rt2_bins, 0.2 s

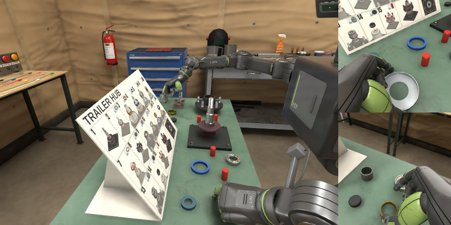R 567 -245 69, -5 48 -88, 99 14 1, 33, tips 15 14 124, 15 80 125, 6 44 74, -10 40 67, -22 39 60. L 328 278 13, -11 -48 -87, -97 24 -1, 61, tips 15 5 124, 15 -98 125, 6 -44 74, -10 -40 66, -21 -39 59. Base. Camera 428 629 423, 16 -89 -43, -99 -17 -2

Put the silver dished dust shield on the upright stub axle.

0 128 128 128 128 128 128 167 128 128 128 128 128 128 128 128 128 128 128 128 128 128 128 128 127 128 128 128 128 94 128 128 128 128 128 128 128 128 128 128 128 128 128 128 128 128 128 128
